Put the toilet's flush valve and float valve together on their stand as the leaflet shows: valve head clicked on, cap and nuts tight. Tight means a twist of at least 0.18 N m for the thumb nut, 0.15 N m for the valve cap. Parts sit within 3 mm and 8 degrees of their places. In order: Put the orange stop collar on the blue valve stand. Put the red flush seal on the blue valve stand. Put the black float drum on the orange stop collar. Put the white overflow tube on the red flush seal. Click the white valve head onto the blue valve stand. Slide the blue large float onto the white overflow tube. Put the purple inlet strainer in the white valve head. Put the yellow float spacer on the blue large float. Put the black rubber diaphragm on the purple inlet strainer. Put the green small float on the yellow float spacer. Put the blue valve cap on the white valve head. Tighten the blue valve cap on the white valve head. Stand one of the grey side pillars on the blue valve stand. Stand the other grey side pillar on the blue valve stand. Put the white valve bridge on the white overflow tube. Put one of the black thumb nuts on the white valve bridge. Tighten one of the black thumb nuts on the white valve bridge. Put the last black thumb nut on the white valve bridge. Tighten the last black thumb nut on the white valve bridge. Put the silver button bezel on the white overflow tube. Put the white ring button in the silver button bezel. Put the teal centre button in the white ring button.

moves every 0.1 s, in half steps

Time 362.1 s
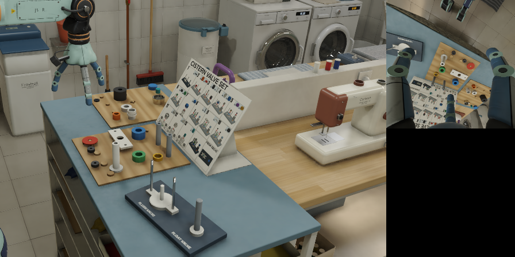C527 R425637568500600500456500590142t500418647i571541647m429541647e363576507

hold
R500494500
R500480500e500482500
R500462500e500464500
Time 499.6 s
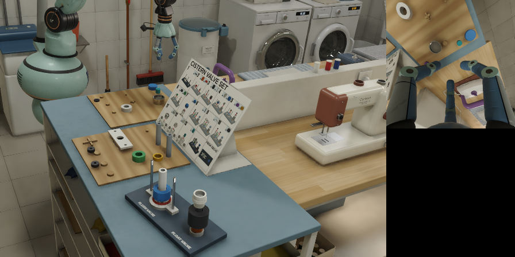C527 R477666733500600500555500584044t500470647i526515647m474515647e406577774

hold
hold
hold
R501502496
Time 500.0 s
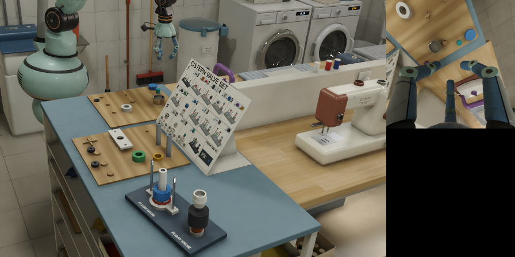C527 R477666733500600500555500584044t500470647i526515647m474515647e406577774

R504508491
R509514485
R512520480
R516526473
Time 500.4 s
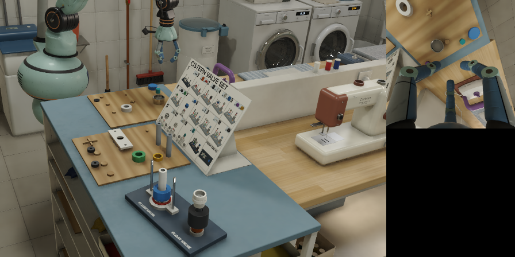C527 R479669729500600500555500584044t500470647i526515647m474515647e408579772

R521530467
R524536462
R527542458
R529544457
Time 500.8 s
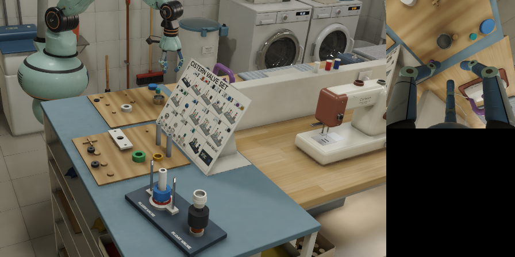C527 R485677721500600500555500584044t500470647i526515647m474515647e414587766

R529544457
R527542458
R527544458498502500500
R525546458
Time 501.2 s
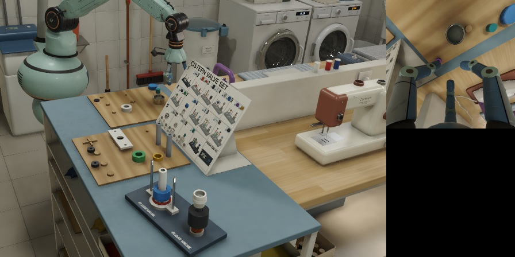C527 R491687711499600500556501583044t500470647i526515647m474515647e421599758

R519548457
R514546462
R512544470
R513538478
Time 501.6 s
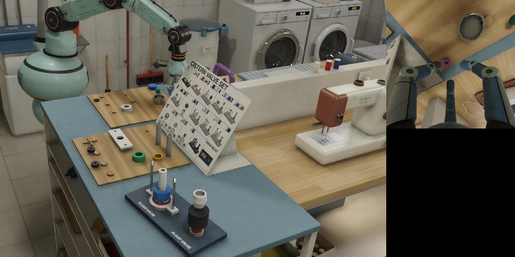C527 R494697704499600500556501583044t500470647i526515647m474515647e425611752

R512532482
R507526485
R504518489
R504510493
